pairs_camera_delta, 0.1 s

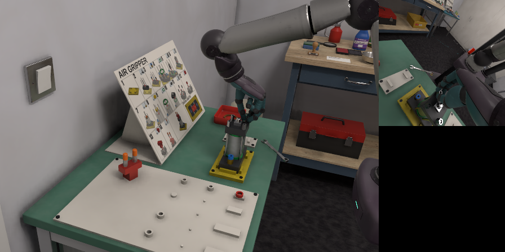R 165 -28 1034, -7 88 47, 100 4 6, 0, tips 15 39 124, 24 54 126, 6 55 125, -10 43 56, -22 42 51. Base. Camera 588, 6 -89 -46

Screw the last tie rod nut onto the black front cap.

position x=+1 y=+0 z=-1 rotation rx=-1.0 ry=+5.9 rz=+2.6 grip=+4 thumb thumb_x=+0 thumb_y=-3 thumb_z=+0 index index_x=+0 index_y=+3 index_z=+0 middle middle_x=+0 middle_y=+3 middle_z=+0 ring ring_x=+0 ring_y=+0 ring_z=+0 little little_x=+0 little_y=+0 little_z=+0 | base forward=+0 left=+0 turn_left=+0.0
